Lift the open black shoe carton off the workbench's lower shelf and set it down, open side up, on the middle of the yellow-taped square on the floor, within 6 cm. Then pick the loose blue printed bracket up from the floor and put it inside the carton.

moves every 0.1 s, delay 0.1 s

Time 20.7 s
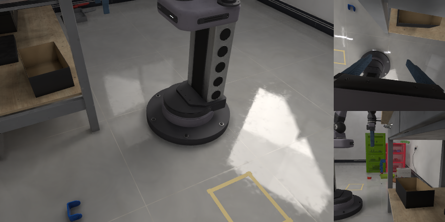C542 R434614549500600500457500590128e498501545

hold
R500501500
R500503500e500503500
R500507500e500507500
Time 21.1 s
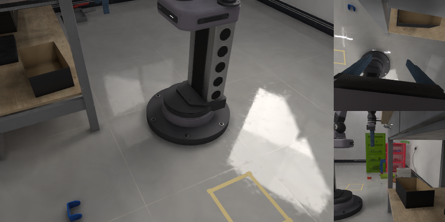C542 R434614549500600500457500590128e498501545

R500510500e500511500
R500513500e501514500
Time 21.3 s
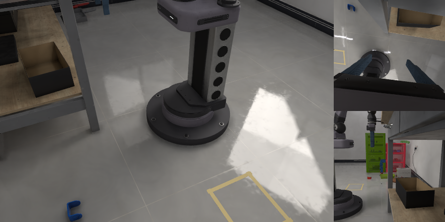C542 R434616549500600500457500590128e497503545

R500516500e501517500
R500519500e500519500
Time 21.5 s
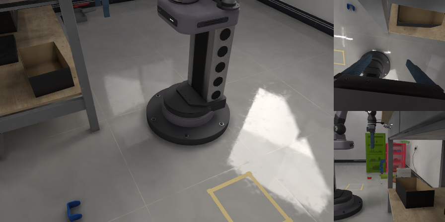C542 R434618549500600500457500590128e497506545

R500522500e499520500
R500525500e498521500
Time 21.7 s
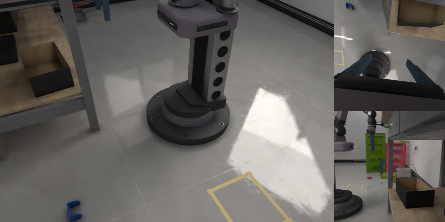C542 R434623549500600500457500590128e497510545

R500526500e498521500
R500522500e499521500
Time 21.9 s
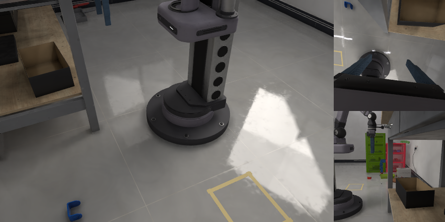C542 R434628549500600500457500590128e497515545

R500520500e500520500
R500518500e501519500
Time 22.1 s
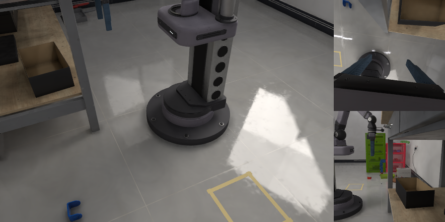C542 R434633549500600500457500590128e497519545

R500519500e501520500
R500520500e501521500
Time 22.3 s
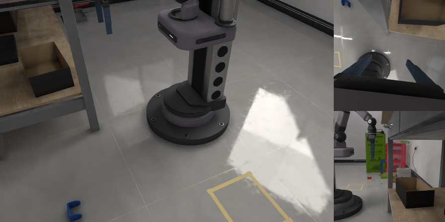C542 R434638549500600500457500590128e497523545

R500521500e500521500
R500520500e500520500
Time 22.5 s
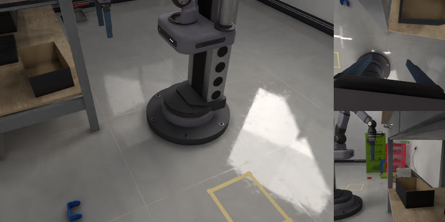C542 R434642549500600500457500590128e497528545

R500520500e500520500
R500520500e500520500
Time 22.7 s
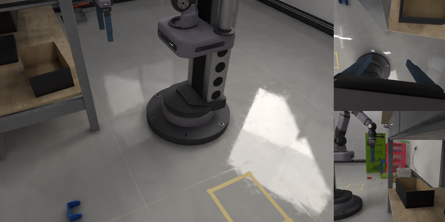C542 R434647549500600500457500590128e497533545

R500520500e500520500
R500521500e499521500
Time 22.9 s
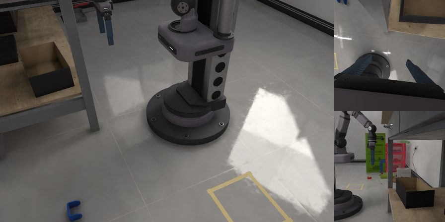C542 R434651549500600500457500590128e497537545

R500520500e500521500
R500520500e501521500
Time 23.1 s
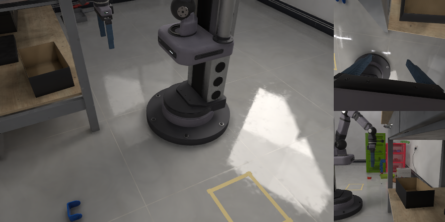C542 R434656549500600500457500590128e497541545

R500521500e500521500
R500521500e500521500
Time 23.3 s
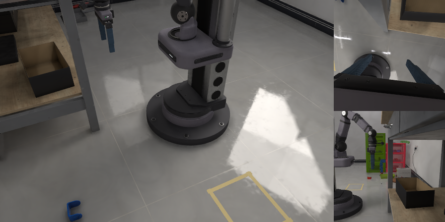C542 R434660549500600500457500590128e497546545

R500520500e500521500
R499521500e500521500
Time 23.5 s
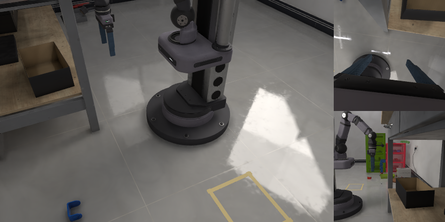C542 R434665549500600500457500590128e497551545

R500521500e500521500
R500520500e501520500
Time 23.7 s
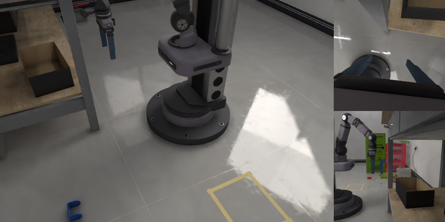C542 R434669549500600500457500590128e497555545

R500521500e500520500
R500520500e500520500
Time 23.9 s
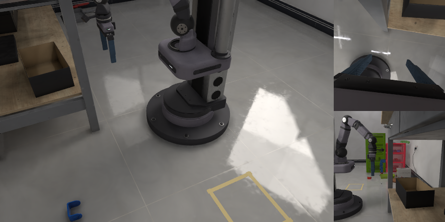C542 R434674549500600500457500590128e497560545

R500519500e501520500
R500520500e501521500
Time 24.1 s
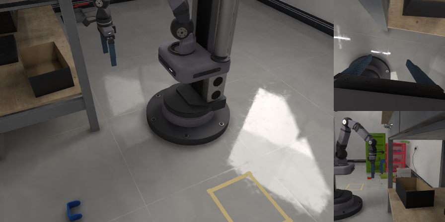C542 R434678549500600500457500590128e497564545

R500521500e500521500
R500521500e500521500
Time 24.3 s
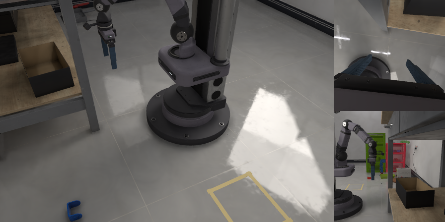C542 R434683549500600500457500590128e497569545

R500521500e500521500
R500522500e500521500
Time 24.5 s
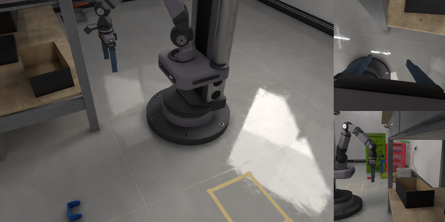C542 R434687549500600500457500590128e497573545

R500522500e500521500
R500521500e500521500
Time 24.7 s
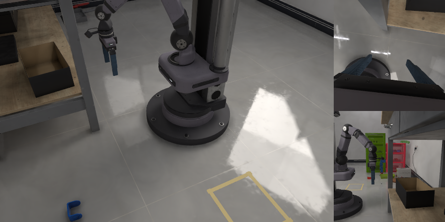C542 R434692549500600500457500590128e497578545

R500520500e501521500
R500521500e500521500
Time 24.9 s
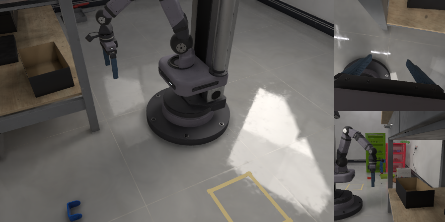C542 R434697549500600500457500590128e497583545

R500520500e500521500
R500520500e500520500
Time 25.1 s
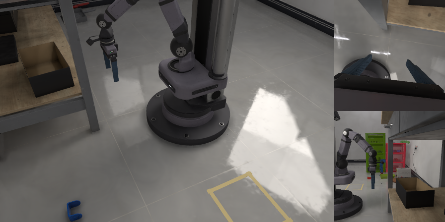C542 R434701549500600500457500590128e497587545

R500519500e501520500
R500517500e502520500
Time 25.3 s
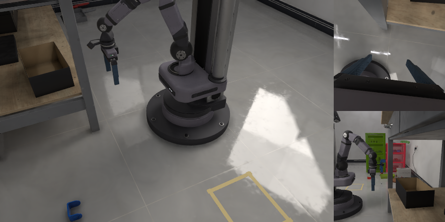C542 R434706549500600500457500590128e497592545

R500514500e503518500
R500510500e502513500
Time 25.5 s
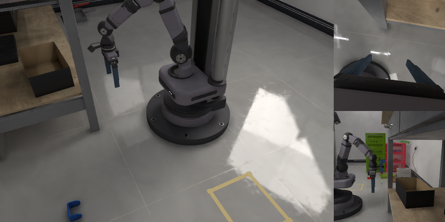C542 R434709549500600500457500590128e497596545

R500507500e500507500
R500504500e499503500
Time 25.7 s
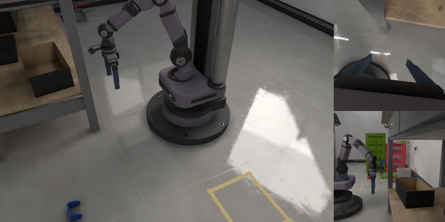C542 R434712549500600500457500590128e498599545

hold
hold
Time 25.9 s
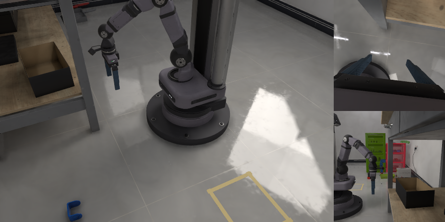C542 R433712549500600500457500590128e498600545

R493496503499504502472
R486490506498509505460
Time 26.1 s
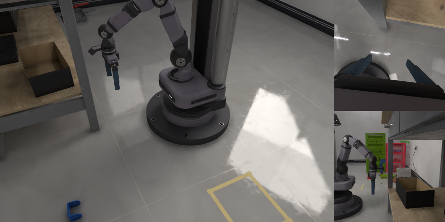C542 R434712549500600500457500590128e498600545

R480486509497513507466
R475484510497516508482
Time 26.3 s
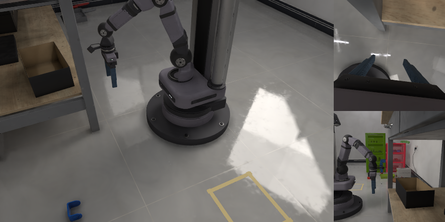C542 R431710551497600498463500593089e498600545

R471480513498519510500
R467476516498521512485
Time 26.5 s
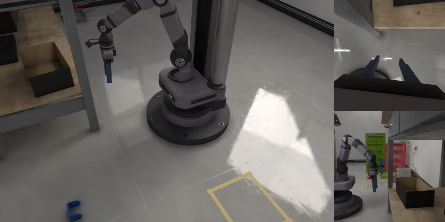C542 R425707553490599497475501597071e499600546

R464474518499521513500
R462473519500522514500
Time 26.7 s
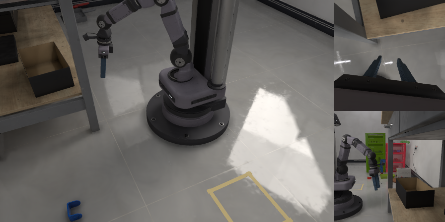C542 R418702556481598498490501600056e500599546

R462474521502522514500
R463475522503522514500
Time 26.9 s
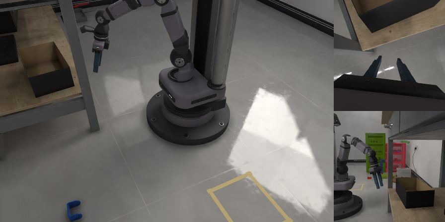C542 R410696561471596501507501600056e500599547

R462475523504521514500
R461473526505521515500
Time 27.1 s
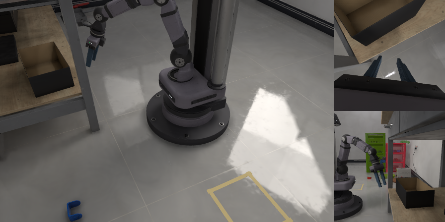C542 R402690566463592509523500597056e500599546

R459474528506522514500
R457476528506523512500
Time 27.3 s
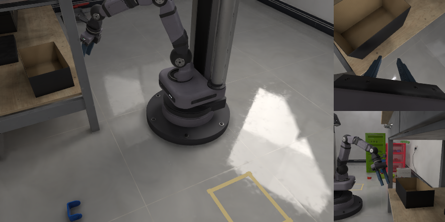C542 R394684571455587519538500592056e498600546

R456478524506523510500
R457481518506522508500
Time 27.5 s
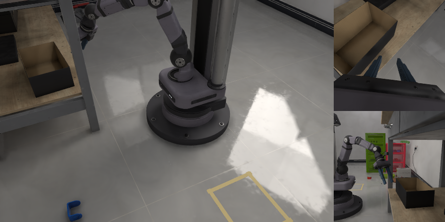C542 R384679577452582530554500584056e492602546

R461489512504521505500
R465496507503519502500
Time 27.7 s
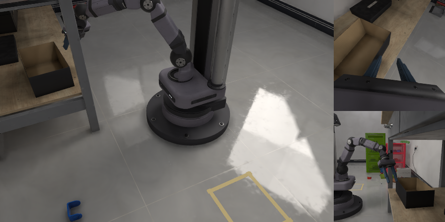C542 R375674582454578542567500574056e483607546

R472502501502515501500
R479507497501512501500
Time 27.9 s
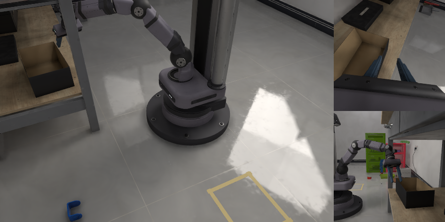C542 R367673583459577549577500563056e472615545

R485509496500509500500
R490511496499507500500
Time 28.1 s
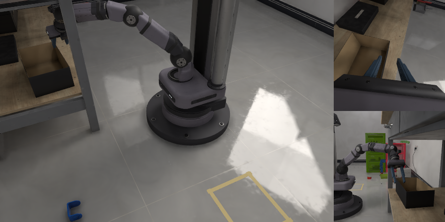C542 R363675583464576553583500556056e464622543

R494507497
hold
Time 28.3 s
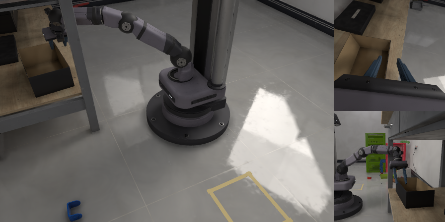C542 R360677582467577555586500551056e460629543

hold
hold
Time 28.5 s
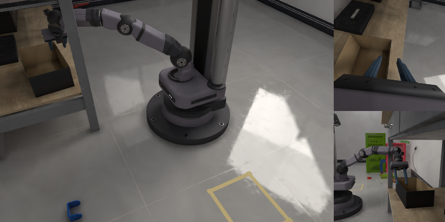C542 R360678582468577555586501550056e459630543

R501512499
R502524498
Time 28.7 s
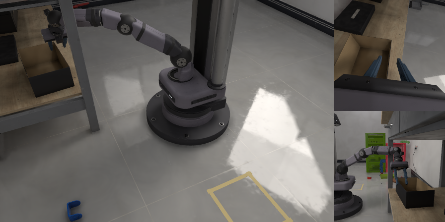C542 R360678582467577555586501551056e459630543

R501529498
R500527498
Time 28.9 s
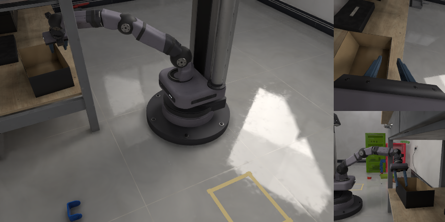C542 R360683581467577555586500551056e460629542

R500524499
R500518499
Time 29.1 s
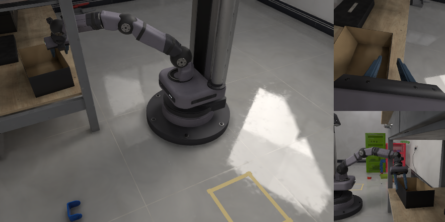C542 R360689581467577555586501551056e460629542

R500510500
hold
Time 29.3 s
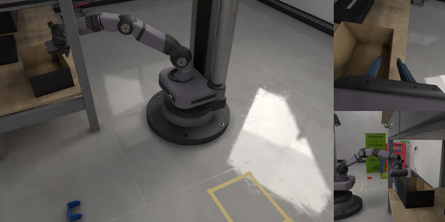C542 R360693581467577555586501551056e459629542

hold
R500500500500500500460
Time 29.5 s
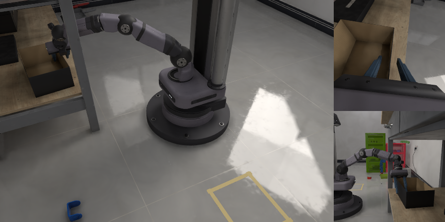C542 R360694581467577555586501551056e459629542

R500500500500500500460
R500500500500500500460
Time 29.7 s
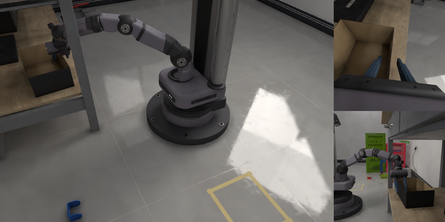C542 R360694581467577555586501551054e459629542

R500500500500500500477
hold
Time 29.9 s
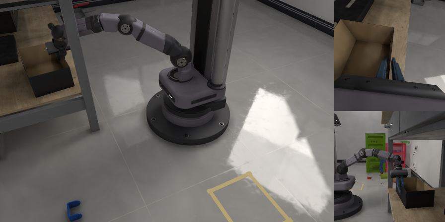C542 R360694581467577555586501551014e459629542

hold
R500499500
R500494500
